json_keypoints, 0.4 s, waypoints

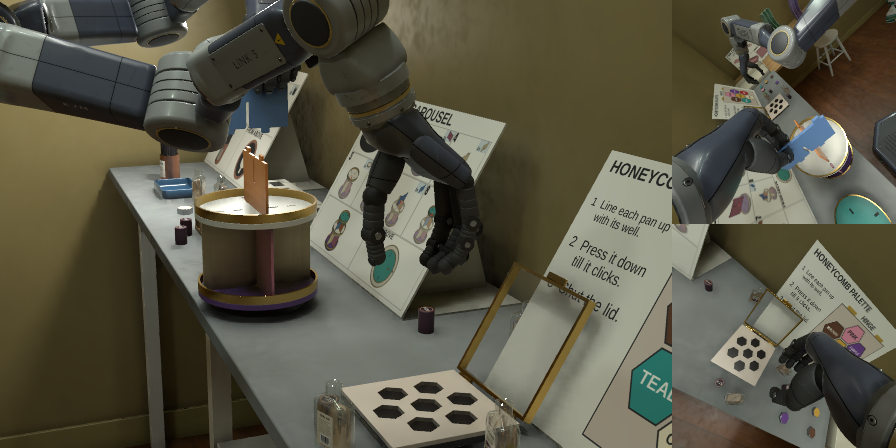R 550 -504 201, -17 -3 -98, 97 15 -17, 40, tips 15 19 124, 21 74 125, 4 74 126, -13 75 122, -28 77 110. L 487 -5 311, -2 -1 -100, 1 100 -1, 0, tips 15 -39 125, 21 -54 126, 5 -52 125, -13 -50 121, -28 -50 110. Base. Camera 317 -1242 431, 21 94 -25, 98 -22 0
{"right": {"points": [571.0, -500.3, 318.9, 521.2, -508.3, 206.0, 579.5, -499.2, 195.6], "thumb": [14.9, 19.1, 124.3], "index": [21.3, 74.1, 125.2], "middle": [4.4, 73.9, 125.5], "ring": [-12.5, 75.0, 121.8], "little": [-27.9, 76.8, 109.7]}, "left": {"points": [489.5, -3.0, 431.2, 487.5, 5.4, 311.1, 487.3, -14.6, 311.4], "thumb": [15.0, -38.7, 124.7], "index": [20.7, -53.7, 125.7], "middle": [4.7, -52.5, 124.8], "ring": [-12.7, -49.9, 121.3], "little": [-28.0, -49.9, 109.7]}, "base": [0.0, 0.0, 0.000]}

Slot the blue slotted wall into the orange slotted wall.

{"right": {"points": [570.7, -500.5, 317.8, 521.2, -508.4, 204.9, 578.9, -499.4, 194.5], "thumb": [15.0, 19.2, 124.3], "index": [21.4, 74.1, 125.2], "middle": [4.5, 74.0, 125.5], "ring": [-12.5, 75.1, 121.8], "little": [-27.9, 76.9, 109.7]}, "left": {"points": [490.3, -53.5, 419.2, 488.4, -45.7, 299.0, 488.0, -65.7, 299.4], "thumb": [15.2, -51.7, 120.5], "index": [20.1, -44.0, 122.0], "middle": [4.0, -50.2, 123.5], "ring": [-11.7, -47.4, 120.0], "little": [-27.9, -49.8, 109.7]}}
